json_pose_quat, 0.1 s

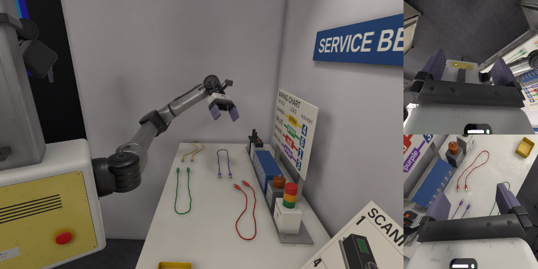R 124 -677 1157, -76 7 -64, -10 97 22, 94. L 448 -9 1310, 0 0 -100, 0 -100 0, 94. Base. Camera -613 -159 1401, 83 -45 -34, -48 -88 0
{"right": {"position": [0.124, -0.677, 1.157], "rotation": [0.414, 0.094, -0.902, -0.082], "gripper": 0.094}, "left": {"position": [0.448, -0.009, 1.310], "rotation": [0.000, -1.000, 0.000, 0.000], "gripper": 0.094}, "base": [0.000, 0.000, 0.000]}

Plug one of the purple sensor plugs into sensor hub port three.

{"right": {"position": [0.106, -0.688, 1.126], "rotation": [0.346, 0.058, -0.934, -0.068]}}
